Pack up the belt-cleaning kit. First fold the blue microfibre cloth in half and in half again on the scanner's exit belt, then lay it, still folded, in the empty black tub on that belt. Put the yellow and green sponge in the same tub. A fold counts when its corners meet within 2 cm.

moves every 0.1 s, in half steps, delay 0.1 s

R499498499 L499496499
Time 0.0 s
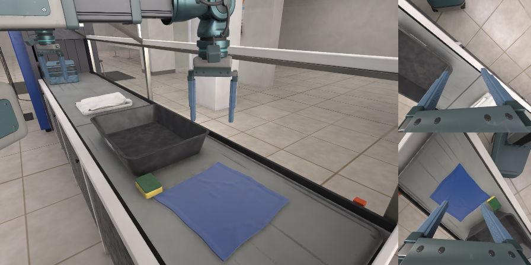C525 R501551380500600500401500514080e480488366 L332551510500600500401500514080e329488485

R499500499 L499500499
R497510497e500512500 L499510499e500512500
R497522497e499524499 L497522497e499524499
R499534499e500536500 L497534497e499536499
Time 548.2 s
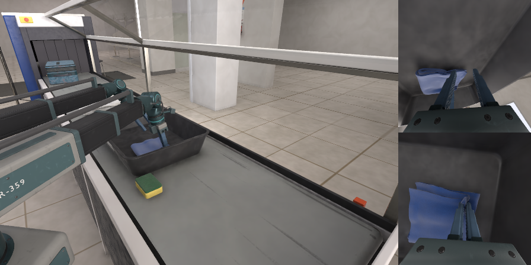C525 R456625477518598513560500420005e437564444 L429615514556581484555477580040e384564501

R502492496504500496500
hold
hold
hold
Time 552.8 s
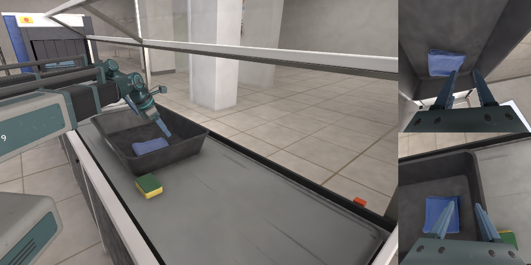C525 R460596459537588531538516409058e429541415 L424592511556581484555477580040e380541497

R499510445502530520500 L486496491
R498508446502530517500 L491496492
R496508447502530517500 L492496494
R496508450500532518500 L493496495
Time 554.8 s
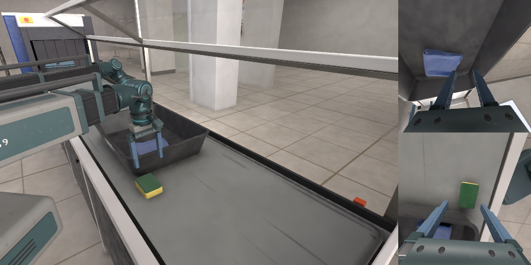C525 R450603416502600501423502437079e436541393 L428592514556581484555477580040e383541500

R496496496499502501500
hold
hold
R492496497
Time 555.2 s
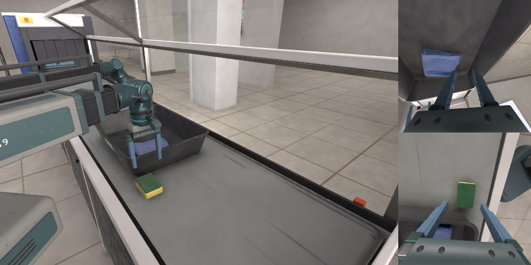C525 R449603416500600500420500440079e436541393 L429592514556581484555477580040e384541500

R486496496
R489496496
hold
hold
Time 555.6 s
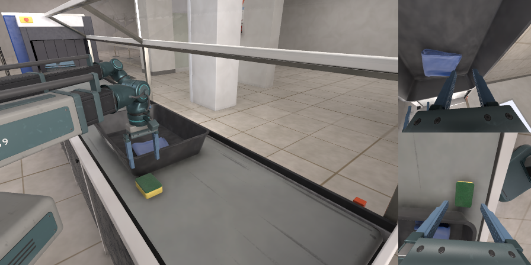C525 R447603415500600500420500440079e435541393 L429592514556581484555477580040e384541500

R499498499
R499506499e500508500 L499504499e501508501
R499518499e500522500 L499518499e501522501
R499534499e500534500 L499534499e503534500
R499548499e500544500 L499548499e506544500
R499554499e500546500 L499554499e507546499
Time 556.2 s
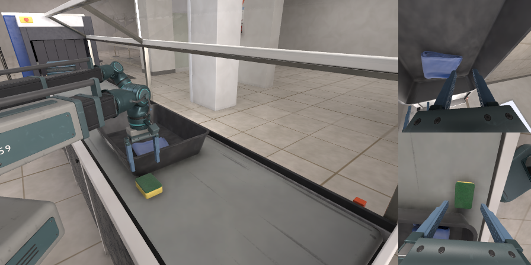C525 R447608415500600500420500440079e435545393 L429596514556581484555477580040e384545500

R499556499e500544500 L499554499e507544499
R499554499e500544500 L499550499e503544500
R499554499e500544500 L499548499e501544501
R499554499e500544500 L499548499e501544501
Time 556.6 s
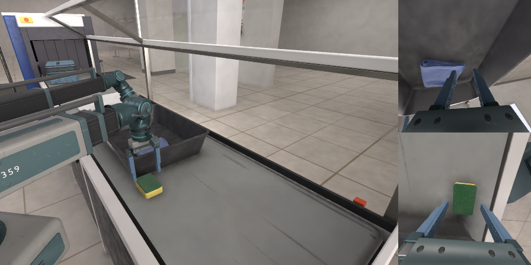C525 R447618415500600500420500440079e435555393 L429607514555582485556478580040e385555500

R499552499e500544500 L499546499e499544501
R499542499e500544500 L499536499e494544502
R499526499e500528500 L499520499e494528502
hold
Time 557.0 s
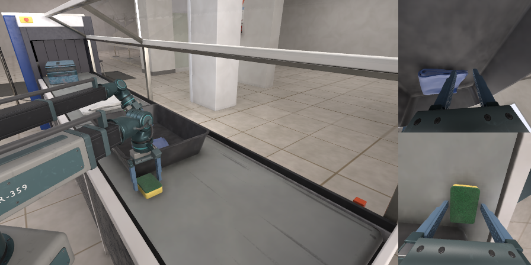C525 R447628415500600500420500440079e435565393 L429616514556582484555477580040e384565500

hold
L499494499
hold
R499496499500500500497
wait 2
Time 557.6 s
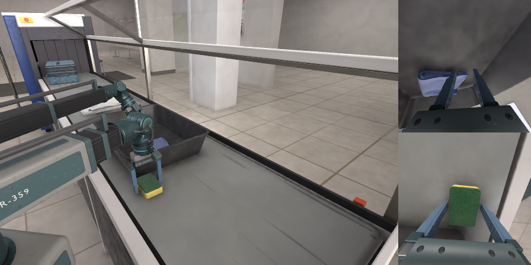C525 R447629415500600500420500440079e435566393 L429617514556581484555477580040e384566501

hold
R499496499501500499497
hold
R499496499500500500497
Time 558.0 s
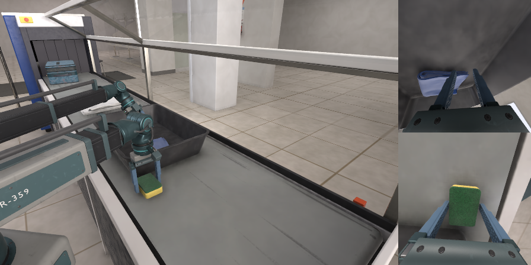C525 R447629415500600500420500440073e435566392 L429617514556581484555477580040e384566501

hold
R500496497500500500497
hold
R499496499500500500497
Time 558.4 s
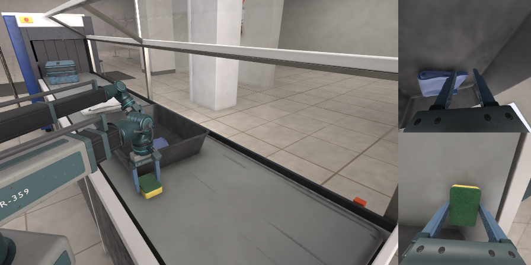C525 R447629415500600500420500440067e435566392 L429617514556581484555477580040e384566501

hold
R499496499500500500497
hold
R499496499500500500497
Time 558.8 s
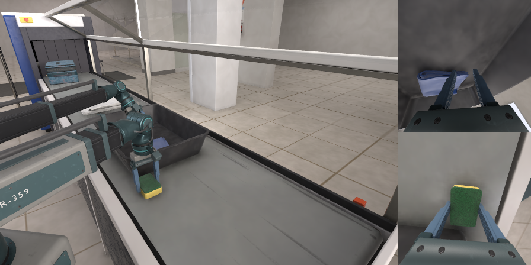C525 R447629415500600500420500440062e435566392 L429617514556581484555477580040e384566501

hold
R500496500500500500497
hold
R499496499500500500497
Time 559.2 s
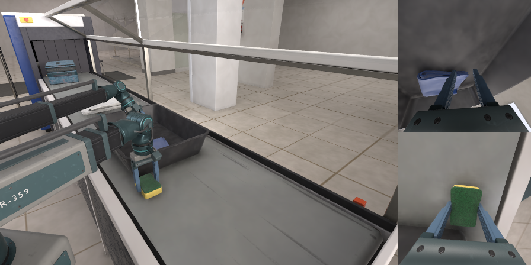C525 R447629415500600500420500440058e435566393 L429617514556581484555477580040e384566501

hold
R499496499501500499497
hold
R499496499500500500497
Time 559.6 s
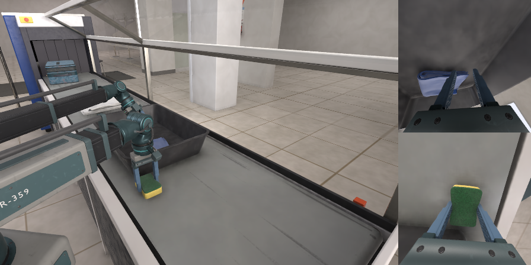C525 R447629415500600500420500440055e435566392 L429617514556581484555477580040e384566501

hold
R499496499500500500497
hold
R499496499500500500497
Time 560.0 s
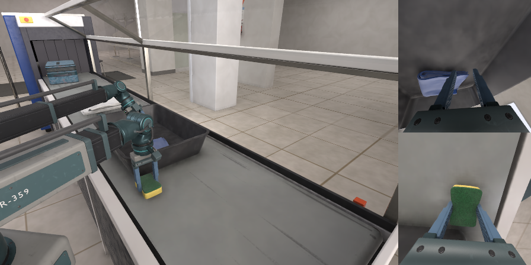C525 R447629415500600500420500440053e435566392 L429617514556581484555477580040e384566501

hold
R499496499500500500497
hold
R499496499500500500497
hold
R499496499500500500497
hold
R500492500500500500497 L499492499
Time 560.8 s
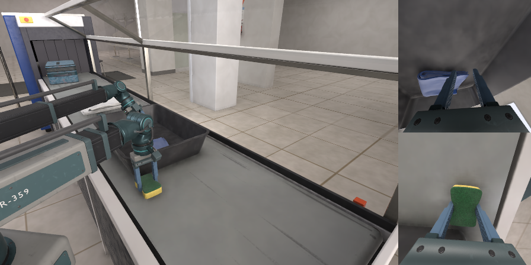C525 R447629415500600500420500440049e435566393 L429617514556581484555477580040e384566501

R500482500e500486500 L499482499e501486501
R499468499501500499497e499472499 L499468499e501472501
R499456499e499462499 L499456499e499462501
R499446499500500500497e500456500 L499444499e497456503
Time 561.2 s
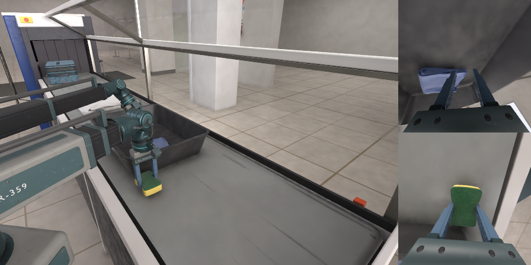C525 R447624415501600500420500440048e435561392 L429612514556581484555477580040e384561501

R499440499e501456501 L499440499e494456502
R499440499500500500497e500456500 L499440499e494456502
R499438499e500456500 L499442499e497456503
R499438499500500500497e500456500 L499442499e499456501
